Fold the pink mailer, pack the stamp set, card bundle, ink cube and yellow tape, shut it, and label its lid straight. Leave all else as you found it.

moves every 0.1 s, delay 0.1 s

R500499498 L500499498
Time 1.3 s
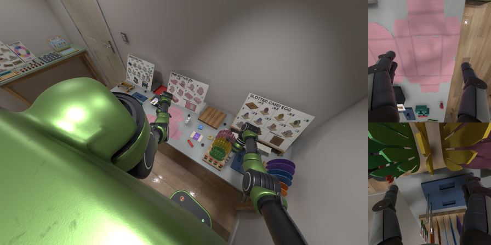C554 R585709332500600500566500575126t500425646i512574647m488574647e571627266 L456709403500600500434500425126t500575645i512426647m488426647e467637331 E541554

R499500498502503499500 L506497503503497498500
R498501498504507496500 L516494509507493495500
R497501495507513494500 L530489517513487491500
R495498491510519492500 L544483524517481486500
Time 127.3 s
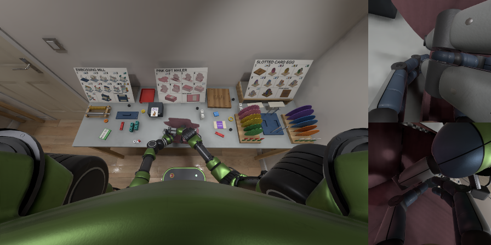C564 R475716338422551536438430463005t500489645i512511647m488511647e557653244 L476730341519559579598480492001t500509644i512492646m488490646e444651228 E500564

R503505498t500496502 L502499499500500501500
R504505497 L503499499501500502500
R505505497t500493503 L503499499501500503500
hold
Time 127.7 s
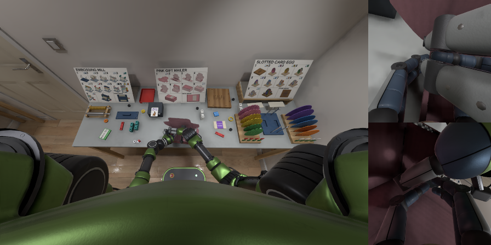C564 R476716338421550536438430463003t500491644i512511647m488511647e557653244 L477730341518559579598481492001t500509644i512492647m488491646e444651228 E500564

R504504497t500491503 L502499500500500502500
Rt500490504
R502504497t500489504
hold
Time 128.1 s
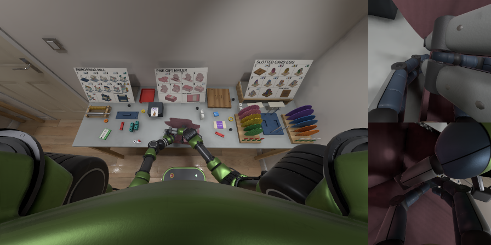C564 R477716338421550536439430463003t500491644i512511647m488511647e557653243 L477730341517559579598483492001t500509644i512492646m488490646e444651227 E500564

Rt500488504
Rt500487504
hold
R501506497t500486504
R501508498t500486504
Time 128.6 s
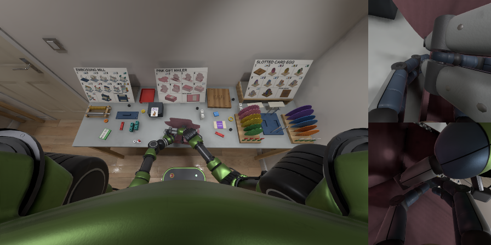C564 R477716338421550536439430463003t500491644i512511647m488511647e557653243 L477730341517559579598483492001t500509644i512492646m488490646e443651227 E500564

R501510498t500485505
R501512498t500484505
R501513497t500483505
R502514497t500481505 L501498500t500486493i500518490
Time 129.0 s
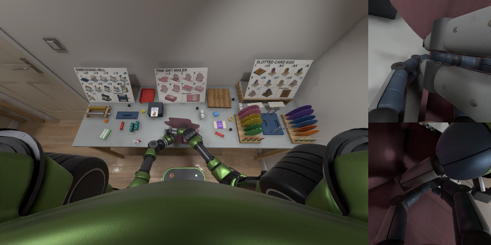C564 R477717338421550536439430463002t500492644i512511647m488511647e557653244 L477730341517559579598483492001t500509644i512492647m488491646e444651228 E500564

Rt500480506
Rt500478506
Rt500476507
Rt500474507
Rt500473507
Rt500471508
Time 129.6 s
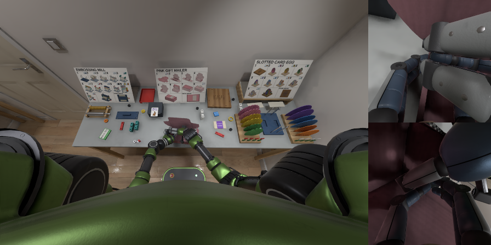C564 R477718339421549537439430462000t500494643i512511647m488511647e557653244 L477730341517559579598483492001t500509644i512492646m488491646e444651228 E500564

Rt500470508
Rt500469508
R502505495498503498500t500468507
R502495495498508498500t500467507
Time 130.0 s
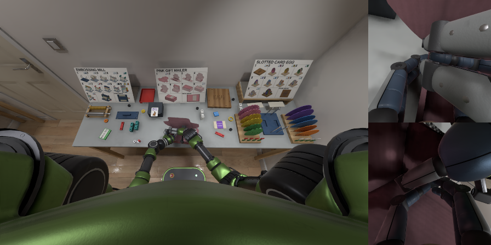C564 R476717339421549537439430462001t500493644i512511647m488511647e557653244 L477730341517559579598483492001t500509644i512492646m488491646e444651228 E500564

R506488494499510499500t500464506i500502500m500502500
R511484493t500466505
R516485493500501500500 L500498499501500501500
R518483496500493500500t500509498 L500500498500499503500
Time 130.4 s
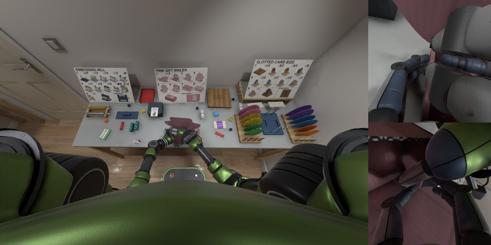C564 R479714336425550543435430469034t500462650i512513647m488513647e559653241 L477729341517559579598483492001t500510644i512493646m488491646e443651227 E500564

R520486497500490500500t500524496 L501500498500499505500t500487495i500515493m500513494
R522488497499490500500t500524496 L502500499500498508500t500491496i500512494m500510495
R523489496498497500500t500511497i500503500m500503500 L502501499501497511500
R523490495495507500500 L501501500501497512500t500490496
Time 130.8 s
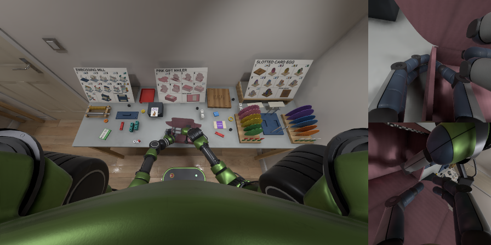C564 R485709335421551535438430463014t500482647i512513647m488513647e561653237 L477730341512560579599490493001t500511645i512493646m488491645e443651226 E500564

R524490494492517500500i500502500 L501500499501497511500i500511495m500509496
R525489493490524500500 L500500499501497509500
R528487491489529501500t500497500i500503500m500503500 L500500499500498507500
R532485488488534502500 L500500499500499504500
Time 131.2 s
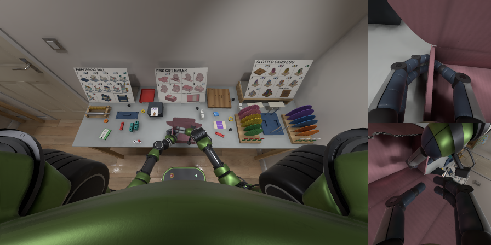C564 R493706334429554544434428481016t500483646i512516647m488516647e563652232 L477730341502560580600502497001t500511645i512493646m488492645e440651226 E500564

R538482486487541504500t500495500i500505500m500505500
R544480484486548505500i500504500m500504500 Lt500488495i500513494
R549477483486554506500t500494500i500506500m500506500 Lt500486494i500515493m500510495
R552475485486557507500t500496500 Lt500484493i500516492m500512495
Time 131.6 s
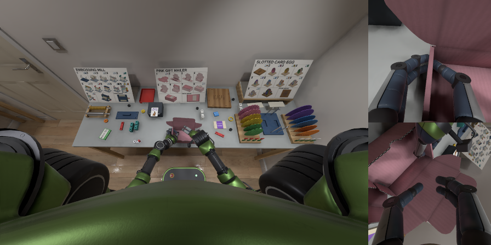C564 R506700330452560564438425524026t500478646i512521647m488521647e567650226 L477730341500560580600504497001t500511645i512493646m488492645e440651226 E500564

R550476486486556509500t500494500i500506500m500506500 Lt500483492i500517491m500512494
R545480488487553511500t500496500
R537487490487548513500t500495500i500505500m500505500
R529494495488543516500
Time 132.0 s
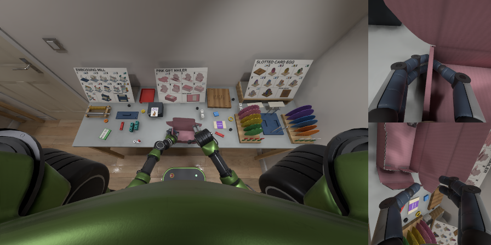C564 R523693326489568573475427564038t500472646i512527647m488527647e569649223 L477730341500560580600504497001t500510644i512493646m488492645e440651226 E500564

R523500502486540519500t500496500i500505500m500505500
R521505509482537524500
R520509516478535529500t500495500i500505500m500505500
R521512520475534535500
